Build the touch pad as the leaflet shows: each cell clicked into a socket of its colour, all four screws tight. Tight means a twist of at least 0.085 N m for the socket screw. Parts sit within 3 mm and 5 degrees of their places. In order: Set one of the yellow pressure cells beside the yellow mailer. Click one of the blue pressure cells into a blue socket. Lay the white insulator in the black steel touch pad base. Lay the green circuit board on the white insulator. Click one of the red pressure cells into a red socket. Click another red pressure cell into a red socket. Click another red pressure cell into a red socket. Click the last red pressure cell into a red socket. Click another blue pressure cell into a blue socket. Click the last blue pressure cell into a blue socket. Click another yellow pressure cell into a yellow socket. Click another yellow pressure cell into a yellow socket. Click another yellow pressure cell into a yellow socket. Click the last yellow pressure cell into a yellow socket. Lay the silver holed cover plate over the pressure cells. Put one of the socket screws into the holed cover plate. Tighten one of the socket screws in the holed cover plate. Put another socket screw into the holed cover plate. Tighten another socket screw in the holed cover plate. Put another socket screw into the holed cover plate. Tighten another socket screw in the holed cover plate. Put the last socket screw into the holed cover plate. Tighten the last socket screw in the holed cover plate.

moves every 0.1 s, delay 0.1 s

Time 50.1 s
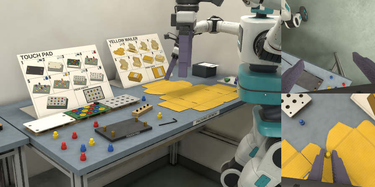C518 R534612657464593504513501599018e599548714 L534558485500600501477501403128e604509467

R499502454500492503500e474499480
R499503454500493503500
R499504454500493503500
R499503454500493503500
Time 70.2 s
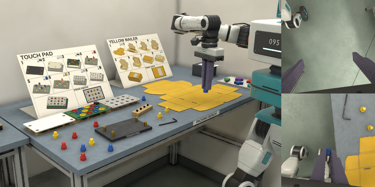C518 R568598565500600500447500585012e542538631 L658558433499600501552501415128e722511472

B508501559
L500500500 B507500550
B506500540
R499500501 L498499501 B504500529
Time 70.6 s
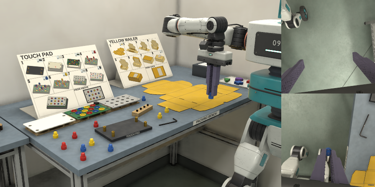C518 R569598547499600500434499575012e533538610 L681558433499600501566501425128e736511480

B502500517
R500500501 L499500500 B502500506
B508500500
B517500499
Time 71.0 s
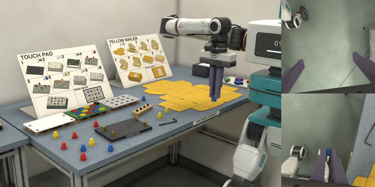C518 R570598543499600500430500572012e531538606 L687558433499600500569501428128e739510482

B528500500
B539500500
B548500500
B555500501
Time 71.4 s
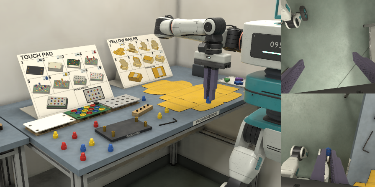C518 R562598535499600500431500572012e523538598 L678557426499600500569501428128e730510474

B560500501
B564500500
B566500500
B566500500
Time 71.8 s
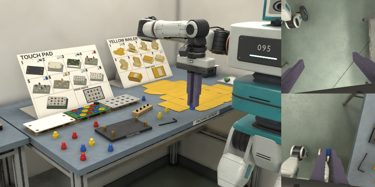C518 R541598514499600500431500572012e499538575 L657558405499600500569501428128e706510451

B564500500
B560500500
B555500500
B548500500
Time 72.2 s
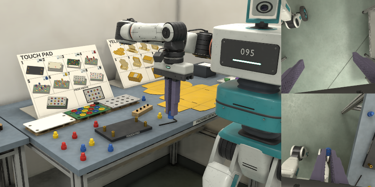C518 R521598495500600500430500572012e480538556 L637558385499600501569501428128e687510432

B540500500
B531500500
B521500500
B510500500
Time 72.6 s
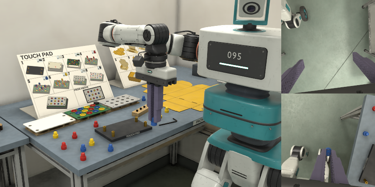C518 R509598483500600500430500572012e470538546 L625558374499600501569501428128e676510422

B502500498
B500500492
B501500485
B503500477
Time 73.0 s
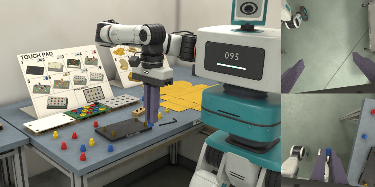C518 R507598484499600500432500573012e470538549 L622557373499600500568501427128e674510420

R499500500 B504500470
L499500500 B505500464
R500500501 B505500457
B506500451
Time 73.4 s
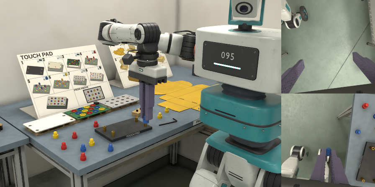C518 R503598492499600500439500579012e472538561 L606558370499600501561501420128e661510411

L499500500 B507500445
B507500440
B507499435
R500500501 B508499431
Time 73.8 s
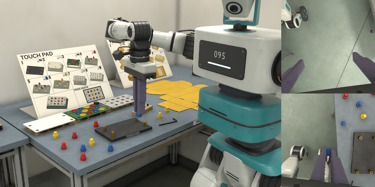C518 R497598507499600500454500589012e480538581 L577558368500600501546501411128e637510399

B508499427
L499500500 B509500424
R500500500 B509500422
B509499420
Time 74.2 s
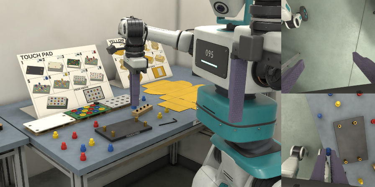C518 R494598525499600500472500596012e490539599 L545558373500600501528501404128e614510392

B509499418
B510499417
B510499417
B509499417
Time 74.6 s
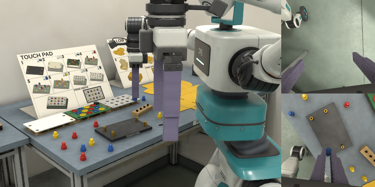C518 R496598550499600500500500600012e515539625 L502558391500600501500501400128e569510390

B509500418
B509500421
B509499424
B508499426
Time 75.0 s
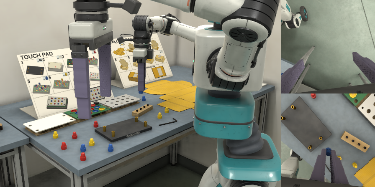C518 R502598569500600500522500598012e534539636 L474558412500600501478501403128e543510395

B508500429
B508500434
B507499439
B506499444
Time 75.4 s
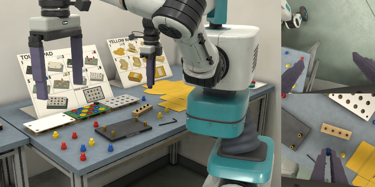C518 R512598586500600500543500591012e558539645 L450558439501600501457501410128e515510408

B506500450
L500500499 B505500456
R499500499 B504500462
L501500499 B503500468
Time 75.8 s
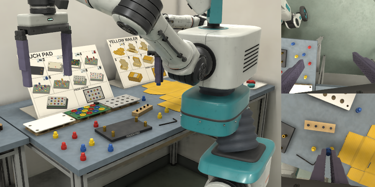C518 R522598597500600500556500583012e576539648 L437558461501600501444501417128e496510420

B503500475
B502500483
R499500500 L500500499 B501500490
hold
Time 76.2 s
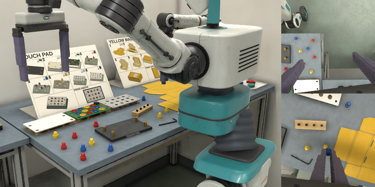C518 R527598602500600500563500578012e585539648 L432558473501600501437501422128e487510428

hold
hold
hold
hold
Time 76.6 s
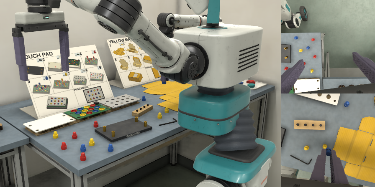C518 R527598602500600501563500578012e585539648 L432558473500600501437501423128e487510428

hold
L500501498501500500500
L499503496503500499500
L499505494504500499500
L498507493505500498500e501511491
L498509493507501498500
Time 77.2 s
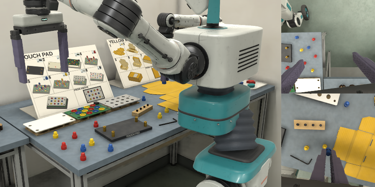C518 R527598602500600500563500578012e585538648 L432559471502600506437505423128e487514424

L498512493508502498500
L498515494509503497500e499522489
L498517497511504496500
L497519501512505497500
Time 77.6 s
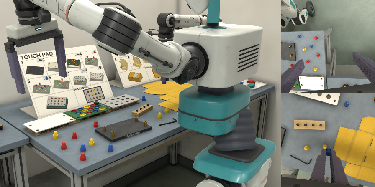C518 R527598602500600500563500578012e585539648 L431565469506598519434518427128e487525419

L497522506512506497500
L497523512512508497500e489533497
L497522518513510497500e485536501
L497521525513512498500e481535506
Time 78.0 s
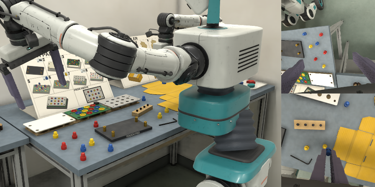C518 R527598602500600500563500578012e586539648 L429575472514592537428535440128e482539417

L497519531512514498500
L498516537511515499500
L499513542511516501500e476525519
L500507546510518502500e475522524
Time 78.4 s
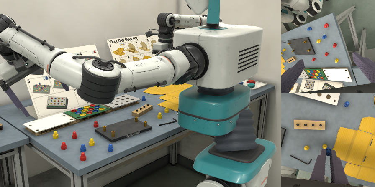C518 R527598602500600501563500578012e585539648 L428582484524585547420545461128e475550422

L500504548508519504500e474512528
L498507549505520506500e474503531
L494514546500521509500e474501537
L490517543496522512500e475497541
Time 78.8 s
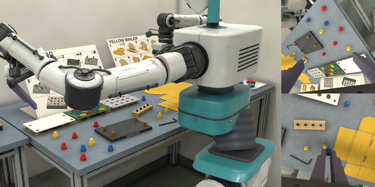C518 R527598602500600501563500578012e585538648 L428585505535580549411544491128e464556435

L489515540494522514500e478490541
L488509536493521515500e482486540
Re501499500 L488503531492519515500e486483538
L487499526491517516500e490480535
